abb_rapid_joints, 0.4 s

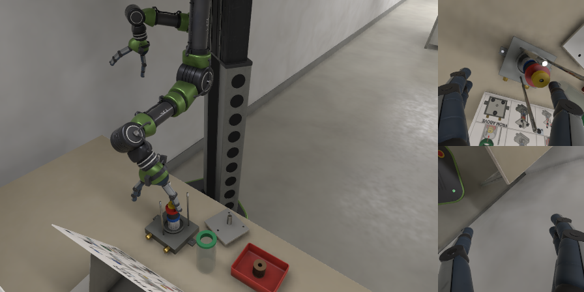R joints 0 -40 142 0 -111 0, 270 -220 272, 52 0 -85, 85 0 52, 126, tips 0 -75 146, 12 74 147, -12 74 147. L joints 38 -1 89 -39 -95 -81, 324 497 132, 0 0 -100, -75 66 0, 126, tips 0 75 146, 12 -74 147, -12 -74 146. Torso joints 816. Base. Camera 442 1222 882, -33 -73 -59, -92 38 4
T_ROB_R: MoveAbsJ [-0.1,-39.6,141.7,-0.1,-110.5,0.0], vmax, fine, tool0;
T_ROB_R: g_MoveTo 126.1;
T_ROB_R: Set_thumb [0.0,-74.9,145.6];
T_ROB_R: Set_index [11.5,73.7,146.7];
T_ROB_R: Set_middle [-11.5,73.7,146.7];
T_ROB_L: MoveAbsJ [37.8,-0.7,89.2,-39.4,-95.5,-80.8], vmax, fine, tool0;
T_ROB_L: g_MoveTo 126.1;
T_ROB_L: Set_thumb [0.0,74.7,145.5];
T_ROB_L: Set_index [11.5,-74.0,146.6];
T_ROB_L: Set_middle [-11.5,-73.9,146.3];
Set_torso [815.9];
Set_base [0.0,0.0,0.0];

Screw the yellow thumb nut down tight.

T_ROB_R: MoveAbsJ [-0.4,-39.6,141.7,-0.1,-110.6,0.2], vmax, fine, tool0;
T_ROB_R: Set_index [11.5,73.6,146.8];
T_ROB_R: Set_middle [-11.5,73.6,146.8];
T_ROB_L: MoveAbsJ [39.2,-4.4,92.9,-40.3,-89.5,-87.7], vmax, fine, tool0;
T_ROB_L: g_MoveTo 99.5;
T_ROB_L: Set_thumb [0.0,56.8,146.0];
T_ROB_L: Set_index [11.5,-55.7,147.1];
T_ROB_L: Set_middle [-11.5,-54.3,146.8];
Set_base [0.2,0.1,0.0];
